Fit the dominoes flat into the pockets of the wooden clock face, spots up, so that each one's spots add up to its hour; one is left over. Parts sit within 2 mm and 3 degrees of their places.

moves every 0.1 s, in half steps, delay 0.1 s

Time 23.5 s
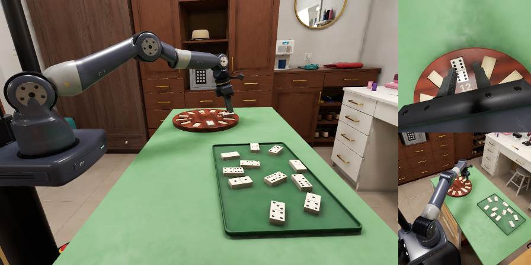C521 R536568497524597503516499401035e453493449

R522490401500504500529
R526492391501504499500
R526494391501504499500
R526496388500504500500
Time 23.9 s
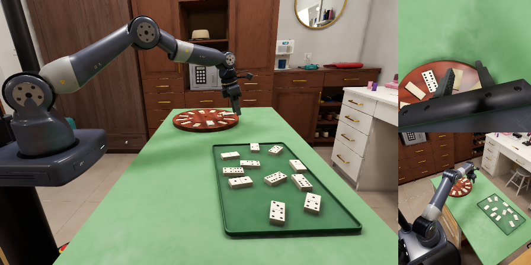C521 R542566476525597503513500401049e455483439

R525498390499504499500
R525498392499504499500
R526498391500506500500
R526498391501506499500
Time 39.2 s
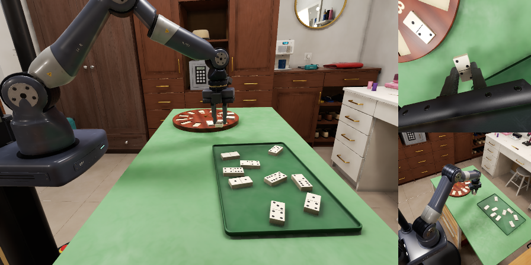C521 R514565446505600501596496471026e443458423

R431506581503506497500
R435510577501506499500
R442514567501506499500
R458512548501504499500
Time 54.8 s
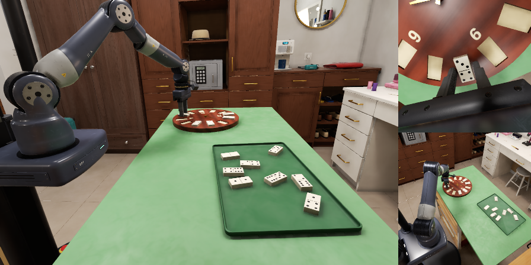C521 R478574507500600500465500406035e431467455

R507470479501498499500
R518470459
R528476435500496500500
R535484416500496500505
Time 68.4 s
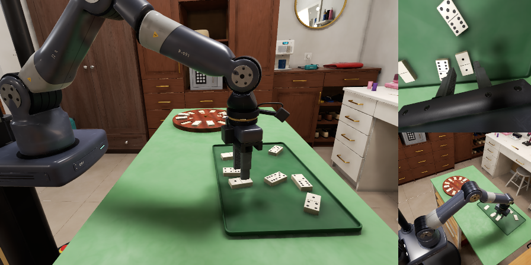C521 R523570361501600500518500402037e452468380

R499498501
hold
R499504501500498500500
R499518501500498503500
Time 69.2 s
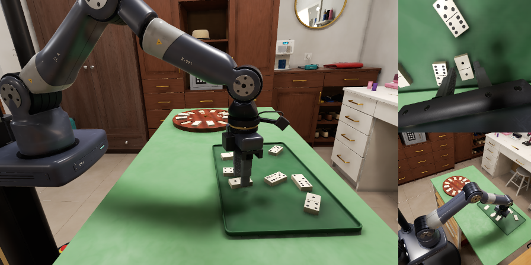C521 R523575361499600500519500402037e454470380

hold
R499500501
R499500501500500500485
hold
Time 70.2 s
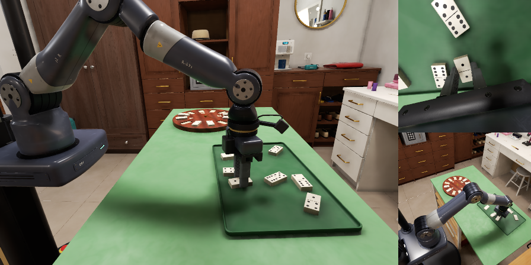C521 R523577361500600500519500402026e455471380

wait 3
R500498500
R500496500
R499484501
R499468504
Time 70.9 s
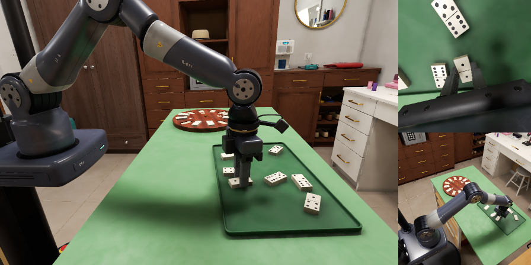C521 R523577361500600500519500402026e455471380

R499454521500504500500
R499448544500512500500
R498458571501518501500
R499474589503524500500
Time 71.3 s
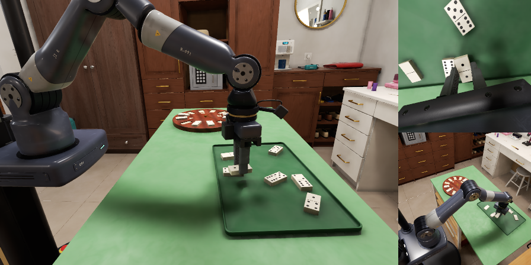C521 R524567368500600500514500401026e451465385

R499486603501528499500
R498490607501530499500
R498494610503530497500
R499498609503530497500
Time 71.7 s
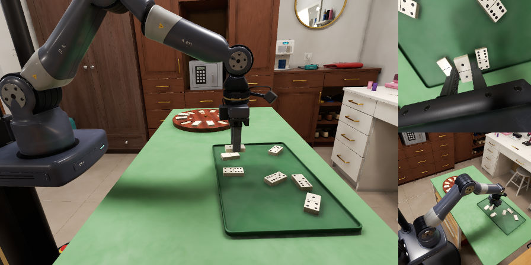C521 R524564387500600500495500400026e450462394

R498498607501530499500
R499498609501530499500
R499498609503530497500
R499498609503530497500
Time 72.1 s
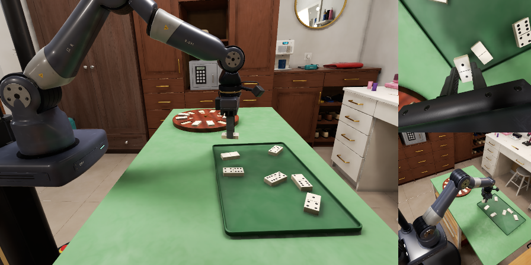C521 R524564414502600501470502405026e450461408

R499498609503530497500
R498498610501530499500
R498498610501530499500
R498500610503530497500
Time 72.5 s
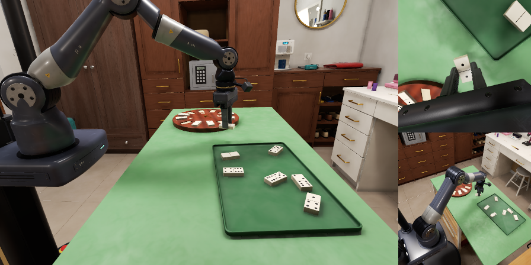C521 R524564435504600501452503412026e450463417

R501502607503530497500
R499506606501530499500
R499510598500528497500
R499514586500524497500
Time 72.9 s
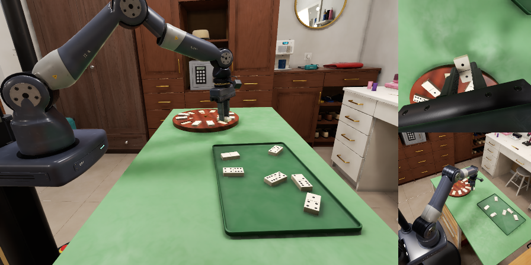C521 R524565459505600501433504426026e450469429

R499512564501518499500
R497508542501512499500
R499500518
R497498506
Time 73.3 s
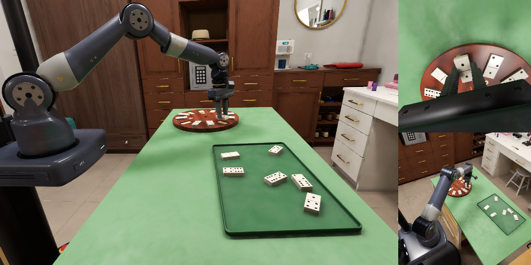C521 R524568474507600500424505436026e451475437

hold
hold
R500508494501502499500
R503518491
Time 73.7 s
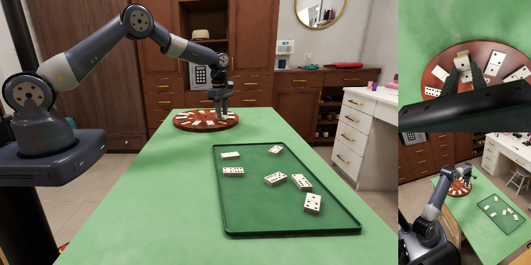C521 R524568475507600500423506436026e451475438

R501518493501502499500
R500512497
R493508499500500503500
R490504499500500506500
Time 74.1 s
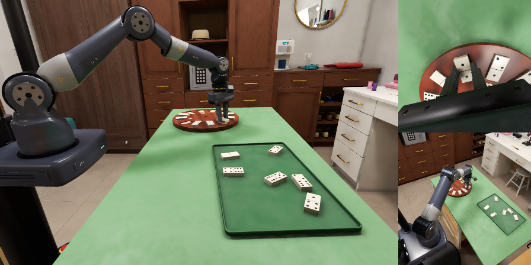C521 R524572474507600501422506437026e452477438

R494500500499500507500
R497502500500500508500
R499502499500500508500
R500502497500500506500
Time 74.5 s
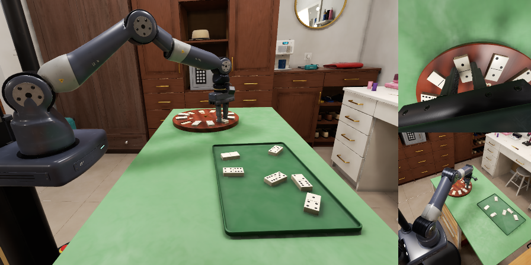C521 R524573474502600500422502437026e453479438

hold
hold
hold
R499498499500500500514
R499498499500500500509
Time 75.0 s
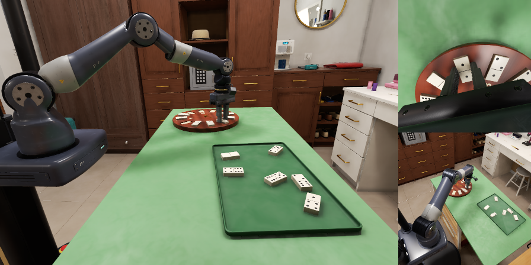C521 R524573474500600500422500437026e454481438

hold
hold
R499492499
R499482499
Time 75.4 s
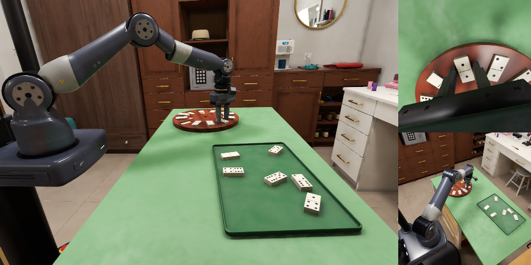C521 R524573474500600500422500437035e454481438

R500472486
R505468466499498499500
R512472442497496497500
R518482419497494497500
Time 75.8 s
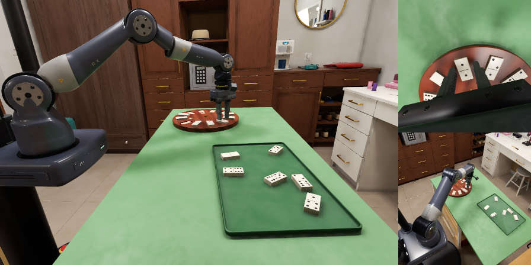C521 R525569471501600500423500437035e453478436

R521490402497494497529
R522494392496492496500
R523496391494492494500
R525496392494492494500
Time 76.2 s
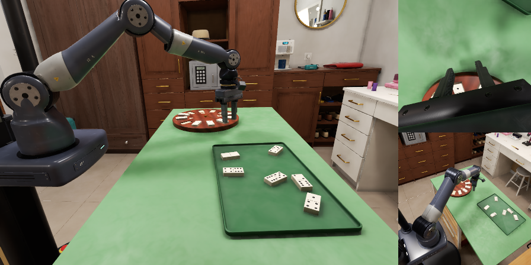C521 R530566451503600497426501433048e454473426

R525498390496492496500
R523498391496492496500
R523498391494494494500
R525498392494494494500
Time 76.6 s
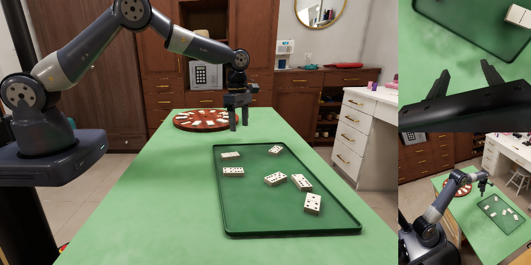C521 R535566428507600494430501428064e456471415

R523498391494492494500
R525498390494492494500
R525498390496492496500
R525500390496492496500
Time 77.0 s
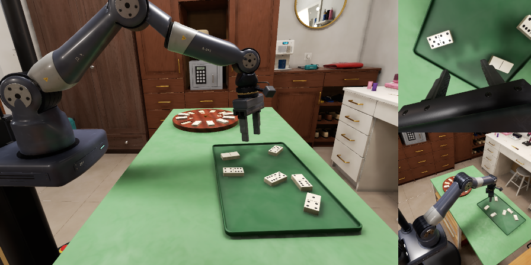C521 R542566402511599491435500424064e458472402

R523500391496494493500
R525498392496494493500
R523498394494492494500
R523500391494492494500
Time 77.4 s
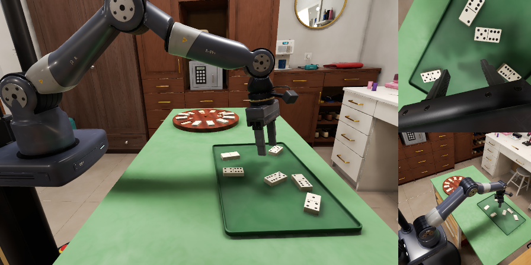C521 R547566381515598489438501421064e460475394

R525500392496492493500
R525504390497492494500
R523510397497492494500
R522516407497494494500
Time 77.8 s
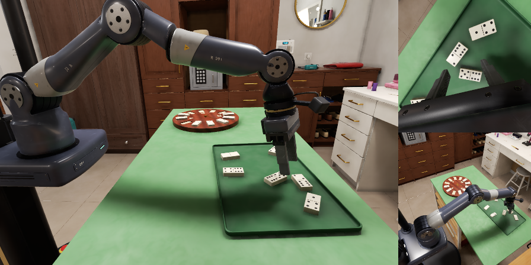C521 R553567358520597487444501417064e462483382

R516516426496496496500
R511512446496496496500
R507504467
hold
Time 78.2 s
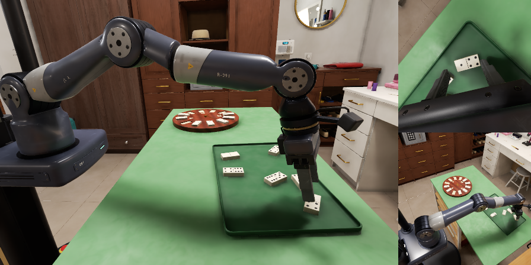C521 R557570341523596486447500415064e464494374

hold
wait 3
R499498501
hold
R497498503
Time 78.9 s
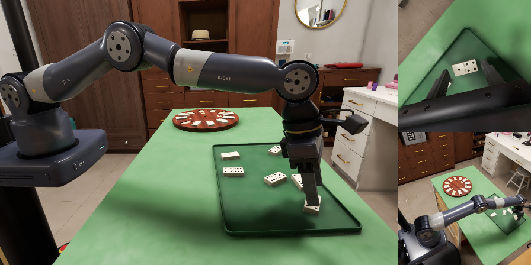C521 R557571339524596486447500415064e464495373

hold
R499498501
R500500500
R500508500
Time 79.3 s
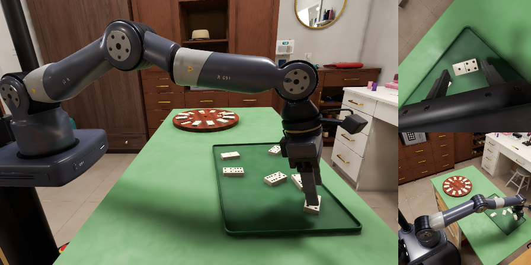C521 R557571340524596486447500415064e464495373

R500518500
R500522500
R500520500
R497512500
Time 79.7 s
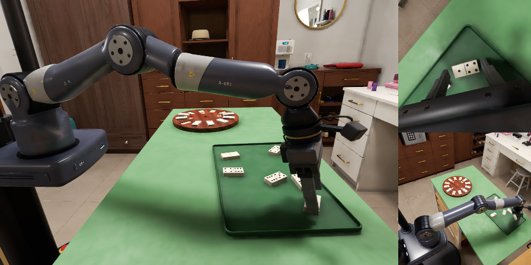C521 R558574340524596486447500415064e465497373

R497508500
hold
hold
R497498500500500500483
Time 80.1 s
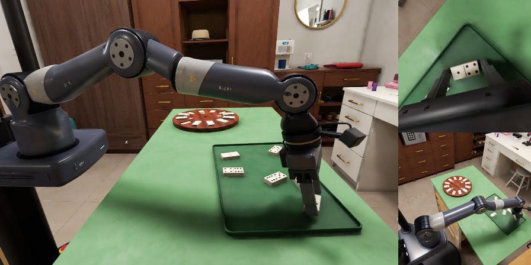C521 R558576340524596486447500415064e465499373

hold
hold
hold
hold
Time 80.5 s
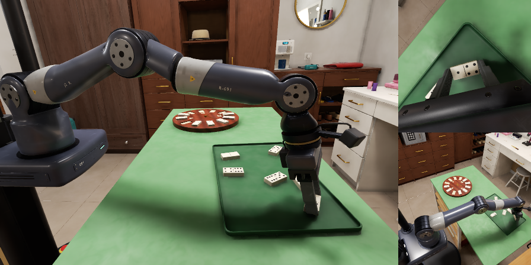C521 R557577340523596486447500415053e465498373

hold
R499484501500500500490
R497468503
R487454518
R478452537501502499500
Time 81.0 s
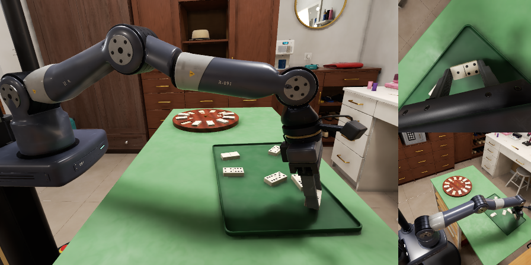C521 R557572340523596486447500415053e465497373

R468458561501504499500
R457472578500506500500
R450484591499506499500
R447492594499508499500
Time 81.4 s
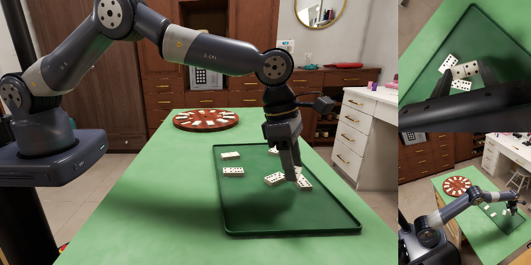C521 R550565354524596485444501417053e460479380

R447496594500508500500
R448498595501506499500
R448498592501506499500
R447498594500506500500
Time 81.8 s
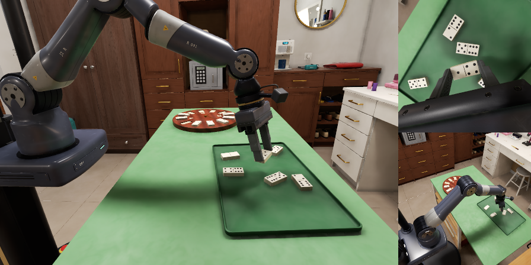C521 R539564375525595484440502420053e453465391

R448498595500506500500
R448498595501506499500
R448498592501506499500
R450500591500506500500
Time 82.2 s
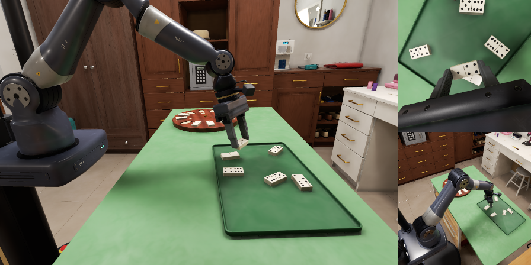C521 R528564395525595482437503423053e446457401

R450500594500506500500
R448498595501508499500
R448498592501506499500
R448498592500506500500
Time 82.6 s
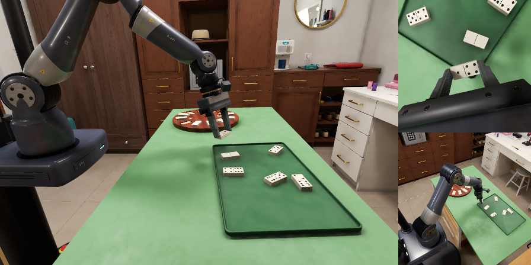C521 R517564416525595481433503426053e441453412

R448498592500506500500
R450498591501506499500
R448498595500506497500
R448500592499506499500
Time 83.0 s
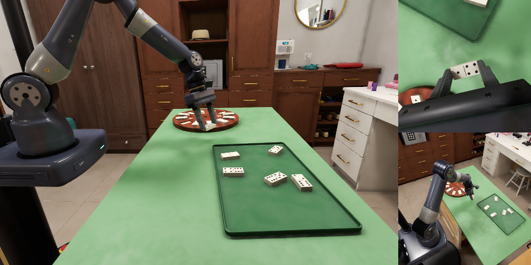C521 R506564436525595480429504429053e435450422

R448498592500506500500
R450500594501506499500
R451502592501508499500
R450506591500508500500
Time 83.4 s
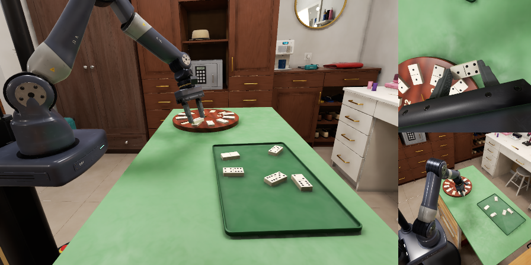C521 R494565459525594478426504433053e429451435

R452510585500506500500
R459514572501504499500
R468512555
R479508535500502500500
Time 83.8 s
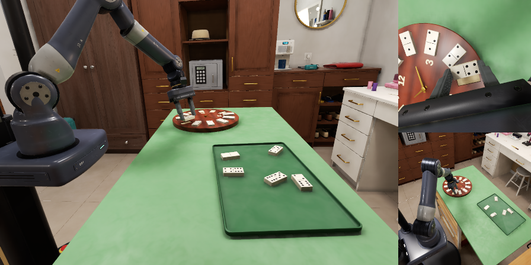C521 R485567475525594477423505436053e426455444

R490502518
hold
R499498499
hold
hold
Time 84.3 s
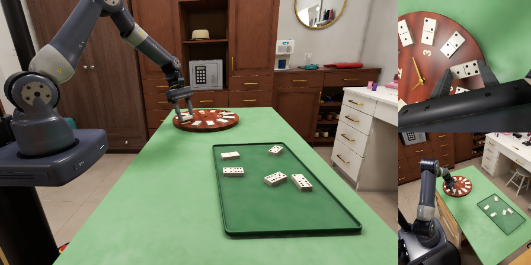C521 R484568478525594477423504437053e425456446

hold
R499498496
hold
hold
R500498497
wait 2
R499508501
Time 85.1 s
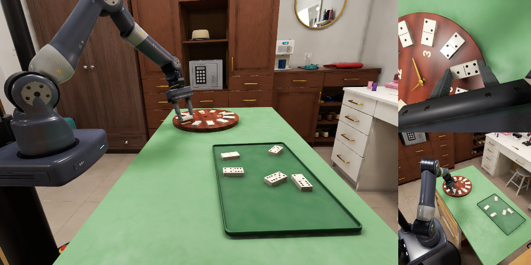C521 R484568477525594477423504437053e425455446

R497516503503502500500
R497518503
R497514500
R496508499
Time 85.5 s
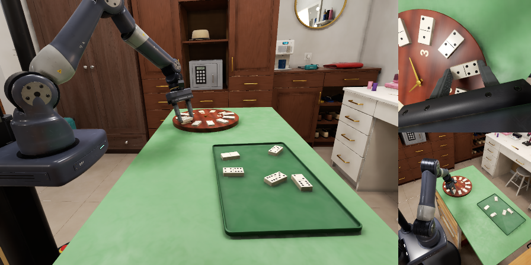C521 R484571478524594477422505437053e427457447

R493502499501500504500
R494500500503500508500
R499502499503500508500
R499504499501500507500
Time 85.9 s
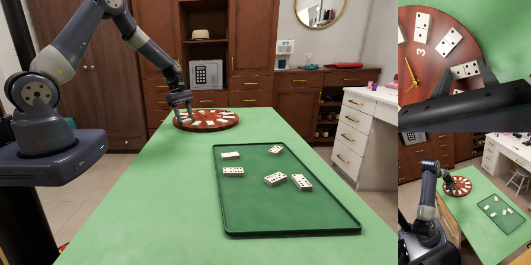C521 R483572478522595478422503437053e427457447

R501504499503500506500
hold
hold
R499500499500500500500
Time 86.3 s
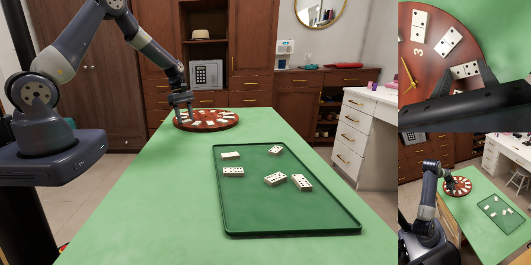C521 R483573478518596480422501437053e428458446

hold
hold
R499500499500500500514
R500500497500500500509
hold
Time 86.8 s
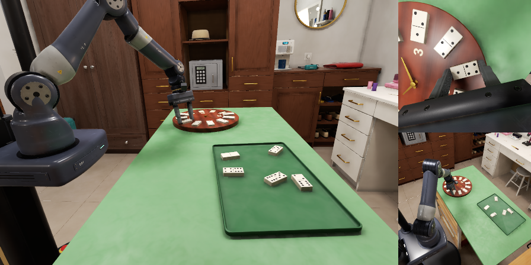C521 R483573478518596479422501437060e428458447

hold
R499496499
R499488499
R499478496
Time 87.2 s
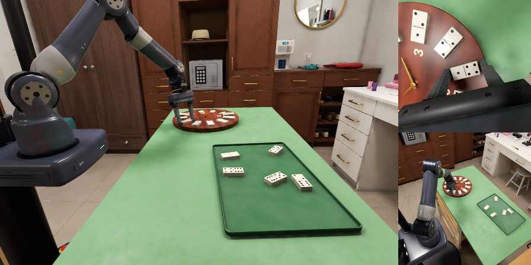C521 R484573478518596479422501437062e429458446

R504472479500496500500
R512470459500490500500
R522478435500484500500
R529486414500480500475
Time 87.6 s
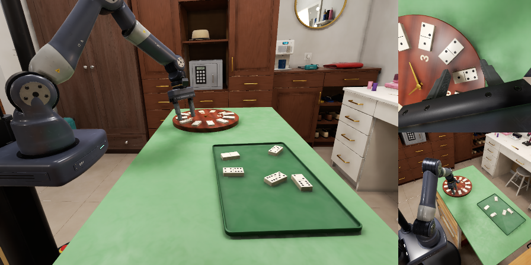C521 R486567472519596480426501433062e427455443

R532492402501478501500
R535496397501478501500
R535498397500478500500
R535498397500476500500
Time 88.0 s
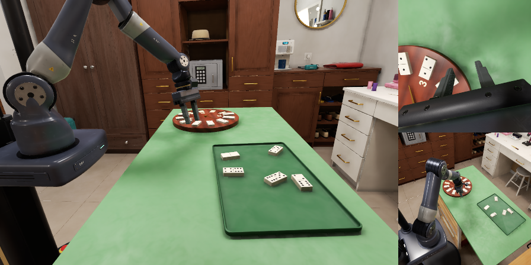C521 R493566452521597484437501422038e429450431

R535498397500476500500
R533498398500478500500
R536498395500476500500
R535498397500476500500
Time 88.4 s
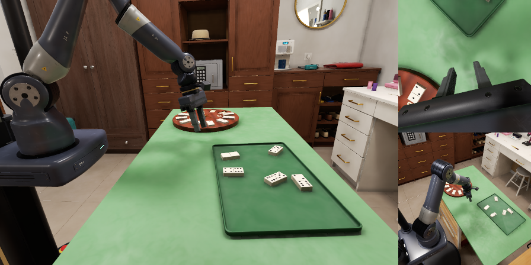C521 R501566429523597488452501412037e432447419

R533500398500476500500
R535500399500478500500
R535498399499478501500
R535498397499476501500
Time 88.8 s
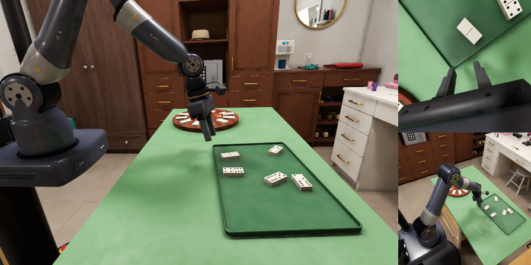C521 R509566407524597493468501405037e435448407

R533504398500476500500
R535508399500476500500
R532512408499478499500
R526518419499482499500
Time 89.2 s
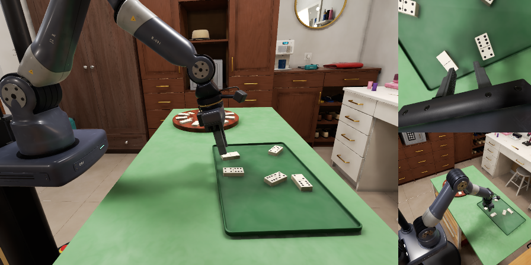C521 R518568383524597498487501401037e441453392

R519516438500486500500
R514508457500490500500
R506502480
hold
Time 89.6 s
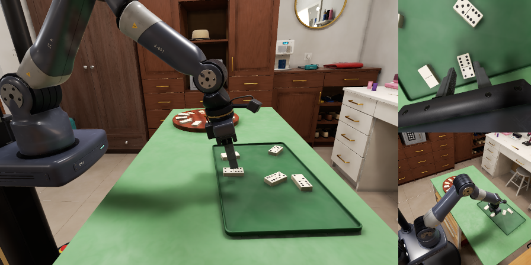C521 R521571373524597500495501400037e445457387

hold
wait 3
R499498501
R497498503
hold
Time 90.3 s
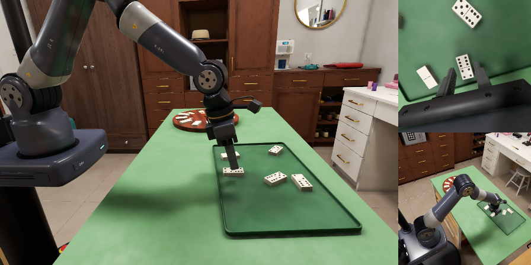C521 R521571373524597499495501400037e445457387

hold
hold
R501508499499498501500
R501518499
R500524500
